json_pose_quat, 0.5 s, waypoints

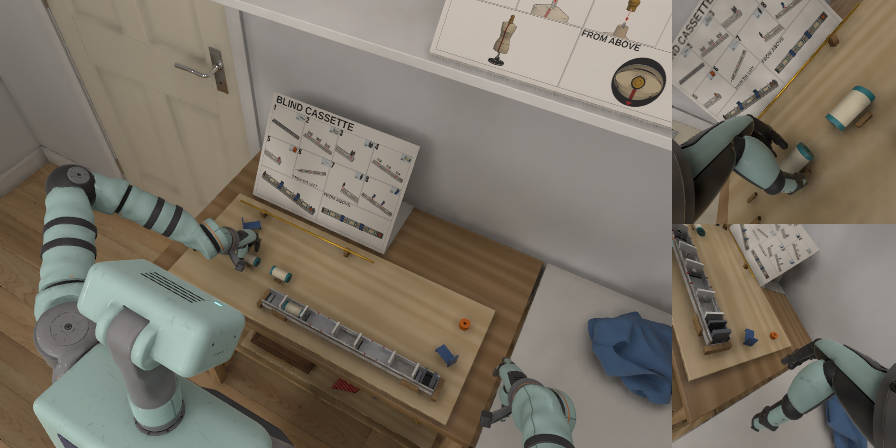R 441 -427 142, 0 -1 -100, 91 42 0, 74, tips 13 -4 104, 17 81 107, 3 83 105. L 519 232 35, 0 0 -100, -100 0 0, 25, tips 13 -13 104, 13 -66 105, 5 -36 62. Base. Camera -39 -340 1128, 54 31 -78, 50 -87 0
{"right": {"position": [0.441, -0.427, 0.142], "rotation": [0.001, 0.539, 0.842, -0.003], "gripper": 0.074, "thumb": [0.013, -0.004, 0.104], "index": [0.017, 0.081, 0.107], "middle": [0.003, 0.083, 0.105]}, "left": {"position": [0.519, 0.232, 0.035], "rotation": [0.002, -0.708, 0.707, 0.000], "gripper": 0.025, "thumb": [0.013, -0.013, 0.104], "index": [0.013, -0.066, 0.105], "middle": [0.005, -0.036, 0.062]}, "base": [0.000, 0.000, 0.000]}

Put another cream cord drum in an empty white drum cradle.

{"right": {"position": [0.442, -0.427, 0.142], "thumb": [0.013, -0.005, 0.104], "index": [0.018, 0.084, 0.105]}, "left": {"position": [0.519, 0.232, 0.032], "gripper": 0.013, "thumb": [0.013, -0.024, 0.104], "index": [0.013, -0.056, 0.105], "middle": [0.005, -0.036, 0.061]}}
